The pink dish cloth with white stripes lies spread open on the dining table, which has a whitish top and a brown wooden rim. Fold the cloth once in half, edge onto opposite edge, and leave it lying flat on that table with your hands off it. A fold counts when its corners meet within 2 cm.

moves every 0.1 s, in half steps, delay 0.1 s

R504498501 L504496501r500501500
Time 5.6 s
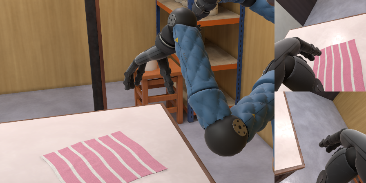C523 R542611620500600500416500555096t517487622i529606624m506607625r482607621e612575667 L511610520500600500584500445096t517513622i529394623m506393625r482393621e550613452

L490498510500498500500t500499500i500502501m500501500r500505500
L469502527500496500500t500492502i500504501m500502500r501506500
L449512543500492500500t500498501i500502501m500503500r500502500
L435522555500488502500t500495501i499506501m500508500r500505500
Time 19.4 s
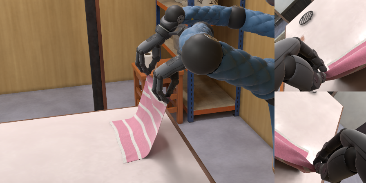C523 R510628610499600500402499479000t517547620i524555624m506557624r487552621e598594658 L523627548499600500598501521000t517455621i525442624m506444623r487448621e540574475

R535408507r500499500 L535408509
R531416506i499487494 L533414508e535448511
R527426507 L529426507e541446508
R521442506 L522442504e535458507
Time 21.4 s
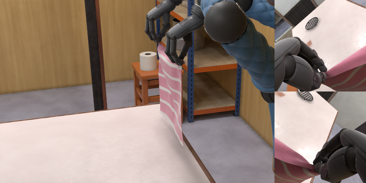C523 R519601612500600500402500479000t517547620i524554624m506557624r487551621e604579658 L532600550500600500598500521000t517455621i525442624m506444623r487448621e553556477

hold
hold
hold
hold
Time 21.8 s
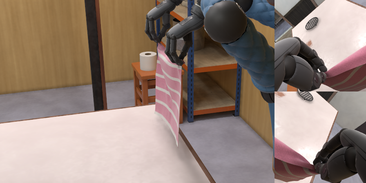C523 R519601612501600500402500479000t517547620i524554624m506557624r487551621e604579658 L532600550500600500598500521000t517455621i525442624m506444623r487448621e553556477

hold
hold
hold
hold
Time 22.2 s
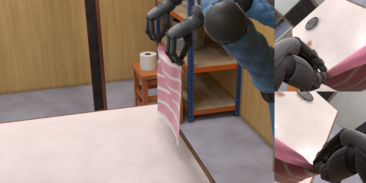C523 R519601612500600500402500479000t517547620i524554624m506557624r487551621e604579658 L532600550500600500598500521000t517455621i525442624m506444623r487448621e553556477

hold
hold
hold
hold
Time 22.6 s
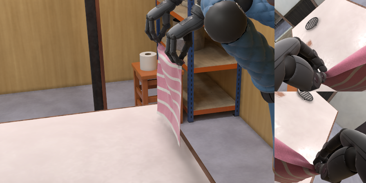C523 R519601612500600500402500479000t517547620i524554624m506557624r487551621e604579658 L532600550500600500598500521000t517455621i525442624m506444623r487448621e553556477

hold
hold
hold
hold
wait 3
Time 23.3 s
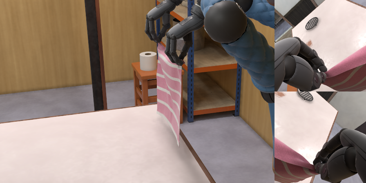C523 R519601612500600500402500479000t517547620i524554624m506557624r487551621e604579658 L532600550500600500598500521000t517455621i525442624m506444623r487448621e553556477

hold
hold
hold
hold
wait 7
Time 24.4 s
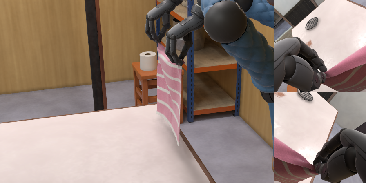C523 R519601612500600500402500479000t517547620i524554624m506557624r487551621e604579658 L532600550500600500598500521000t517455621i525442624m506444623r487448621e553556477

hold
hold
hold
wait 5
R486510497499500506500 L485510495
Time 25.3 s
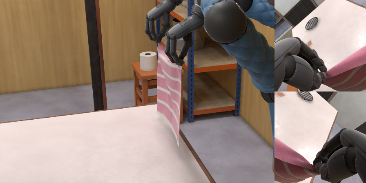C523 R519601612500600500402500479000t517547620i524554624m506557624r487551621e604579658 L532600550500600500598500521000t517455621i525442624m506444623r487448621e553556477

R467524492498500512500 L463524491
R451538489497500516500 L449536489
R445544488497500518500t503515493 L443542487
R447546488496500520500 L443546487
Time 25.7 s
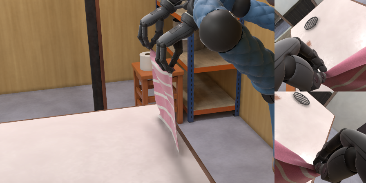C523 R510607610492600498403491479000t517547620i524554624m506557624r487551621e602583657 L523607548500600500598500521000t517455621i525442624m506444623r487448621e550561475

R449548489496500520500 L445548488
R449550489496500520500e484532487 L447550488e475540493
R449552489494500519500e486530485 L447552488e477540494
R451552489494500519500 L447554488e480534496
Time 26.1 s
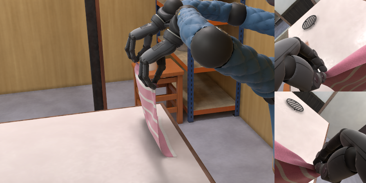C523 R497619607478597495405477479000t517547620i524554624m506557624r487551621e598590655 L510619546500600500598500521000t517455621i525442624m506444623r487448621e545569473

R453554491496500520500 L449554489e480534500
R453554489496500520500 L449554489
R453556489496500520500 L449554489
R455556490496500520500 L451554489
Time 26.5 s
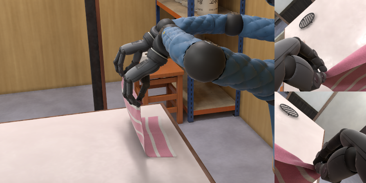C523 R485631605464593492409464480000t517547620i524554624m506557624r487551621e594599651 L498631543500600500598500521000t517455621i525442624m506444623r487448621e541577471

R457554490494500519500 L453552489
R465544491495500517500 L461542491
R474532495498502512500 L473528493
R490514498 L489514496
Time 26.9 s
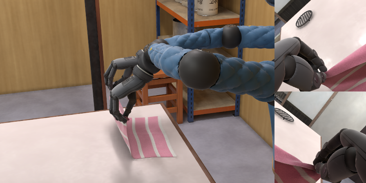C523 R475643603453588489414452481000t517547620i524554624m506557624r487551621e591610644 L488643541500600500598500521000t517455621i525442624m506444623r487448621e538581472

R502502498499500504500
R506496501
hold
hold
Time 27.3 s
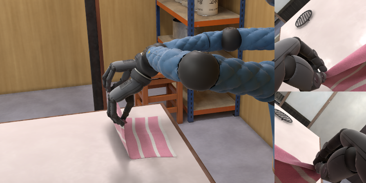C523 R474644603451587489415450482000t517547620i524554624m506557624r487551621e590612642 L487644541500600500598500521000t517455621i525442624m506444623r487448621e538582472

hold
hold
R506496499
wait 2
R508498500
hold
R506498501
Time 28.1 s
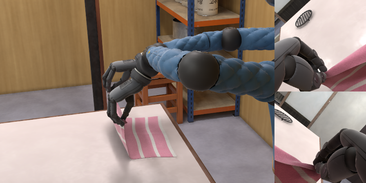C523 R474644602451587489415450482000t517547620i524554624m506557624r487551621e590612642 L487644541500600500598500521000t517455621i525442624m506444623r487448621e538582472

hold
hold
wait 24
R508494500500500498500 L504496501
R522488500501502494500 L510494500500502498500
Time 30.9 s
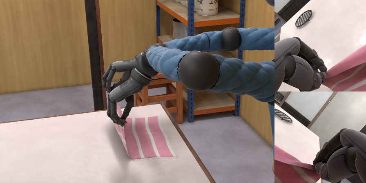C523 R474644602451587489415450482000t517547620i524554624m506557624r487551621e591612642 L487644541500600500598500521000t517455621i525442624m506444623r487448621e538582472

R540482501502502488500 L518490499501502496500
R556482504503502484500 L531492500501502496500
R566490504504502480500 L540500501501504496500
R568508505504504476500 L549516501501504494500
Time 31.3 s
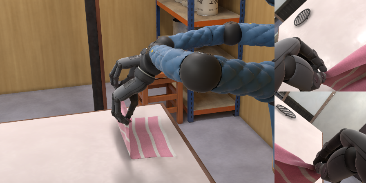C523 R483641603460591492411459482000t517547620i524554624m506557624r487551621e593608648 L492643541502600501598497519000t517455621i525442624m506444623r487448621e539583470

R567526502505504474500 L555528502500504492500
R560540503504504476500 L556534504499504494500
R554548504504502476500 L558540505501504494500
R552552506504502476500 L556544504501504492500
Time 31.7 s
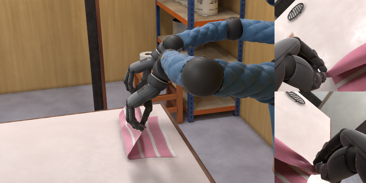C523 R497649604476597496404476484000t517547620i524554624m506557624r487551621e596605656 L503650541507600501598493516000t517455621i525442624m506444623r487448621e539585469

R550552503504504476500 L552544506501504494500
R548552505504504476500 L550546505501502494500e488512508
R548552505502504476500 L548548505501502494500e486516512
R546550506503502482500 L544546506501502494500
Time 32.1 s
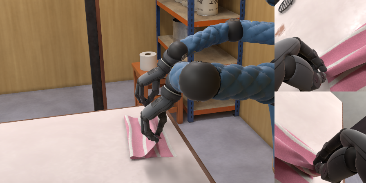C523 R510662605496600499401496487000t517547620i524554624m506557624r487551621e597608658 L516663542513599502598487514000t517455621i525442624m506444623r487448621e537589469

R542546506502502490500 L540540505
R534534504 L532530504
R526524505 L524522502500502500500
R514510501 L512510502
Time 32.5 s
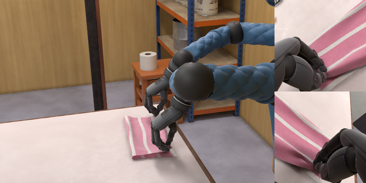C523 R516670606500600500401500488000t517547620i524554624m506557624r487551621e598610661 L522670543514599502598486513000t517455621i525442624m506444623r487448621e535589472

R506502499
L502498500
hold
hold
hold
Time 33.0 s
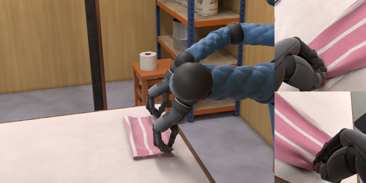C523 R517672606500600500401500488000t517547620i524554624m506557624r487551621e599611662 L523671543514599502598486512000t517455621i525442624m506444623r487448621e534590473

R502496502
R500496502
hold
hold
hold
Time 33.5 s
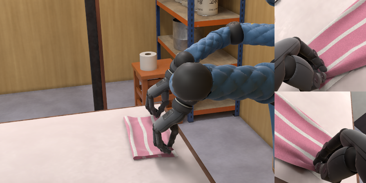C523 R517672606500600500401500488000t517547620i524554624m506557624r487551621e599611662 L523671543514599502598486512000t517455621i525442624m506444623r487448621e534590473

hold
hold
hold
hold
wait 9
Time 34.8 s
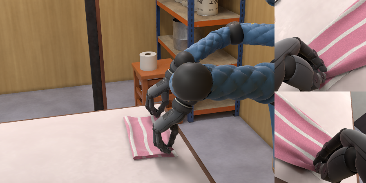C523 R517672606500600500401500488000t517547620i524554624m506557624r487551621e599611662 L523671543514599502598486512000t517455621i525442624m506444623r487448621e534590473

hold
hold
hold
hold
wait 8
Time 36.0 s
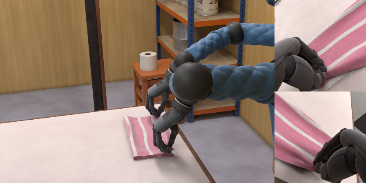C523 R517672606500600500401500488000t517547620i524554624m506557624r487551621e599611662 L523671543514599502598486512000t517455621i525442624m506444623r487448621e534590473

hold
hold
hold
hold
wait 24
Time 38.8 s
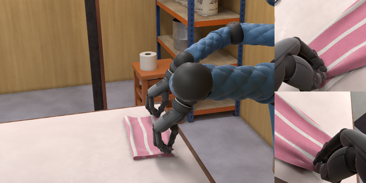C523 R517672606500600500401500488000t517548620i524554624m506557624r487551621e599611662 L523671543514599502598486512000t517455621i525442624m506444623r487448621e534590473

hold
hold
hold
hold
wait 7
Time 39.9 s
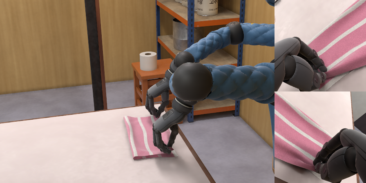C523 R517672606500600500401500488000t517548620i524554624m506557624r487551621e599611662 L523671543514599502598486512000t517455621i525442624m506444623r487448621e534590473

hold
hold
hold
hold
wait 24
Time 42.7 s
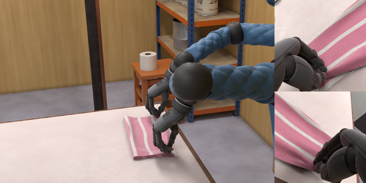C523 R517672606500600500401500488000t517548620i524554624m506557624r487551621e599611662 L523671543514599502598486512000t517455621i525442624m506444623r487448621e534590473

hold
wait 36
R502498498 L502496498
R503498496 L503496496
Rt502508497i499492497m500495498r500503500 Lt502489495i499510496m500503498r500497500
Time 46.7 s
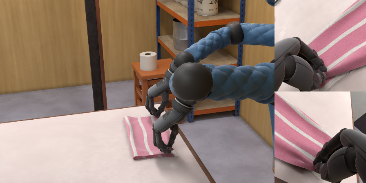C523 R517672606500600500401500488000t517548620i524554624m506557624r487551621e599611662 L523671543514599502598486512000t517455621i525442624m506444623r487448621e534590473

R504496499t501494501i500501499m500501499r499507500 Lt500503500i500502499m500497500r499493500
Rt500485504i501508501m500505500r499508499 Lt500513503i500496500m500494501r499493499
Rt500483504m500506500r499507499 Lt500515503i500495500m500493501r499492500
Rt500487503r499507500 L502496498t500513503m500495501
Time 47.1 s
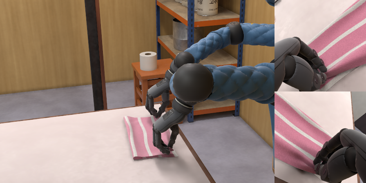C523 R517672605500600500401500488000t517543621i524557624m506558624r487556621e599611661 L523671543514599502598486512000t517458621i525442624m506442624r486442621e535590473

Lt500505501
Rt500499500i500501500
Rt500499500i500502500m500501500r500502500 Lt500502499i500498500m500498500r500497500
R502496500t500493500i501507500m500507500r499507500 Lt500507499i501493500m500493500r499492500
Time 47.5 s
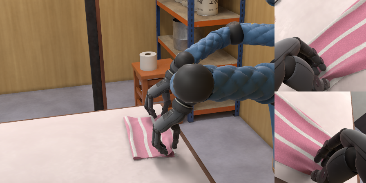C523 R517672605500600500401500488016t517530624i525563625m506563624r486563621e599611661 L523671543514599502598486512017t517470624i525437624m506437624r486437621e535590472

R502492500t500498500i500502500m500502500r500502500 L504492501t500502500i500498500m500498500r500497500
R502480500t500494500i501506500m500506500r499506500 L504480501t500506500i501494500m500494500r499494500
R504472501t500491500i501509500m500509500r499509500 L502472500t500509500i501491500m500491500r499491500
R504478501t500490500i501510500m500510500r499510500 L502478500
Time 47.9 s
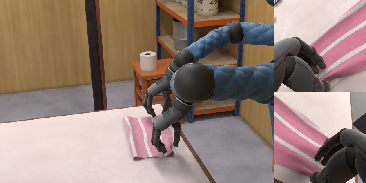C523 R517669605500600500401500488026t517526624i525568625m506568624r485569621e599610661 L523668543514599502598486512027t517475623i526431624m506431624r485431621e535589472

hold
hold
hold
R504472499t500499500i500501500m500501500 L502472500499500504500t500503500i500498500m500498500r500498500
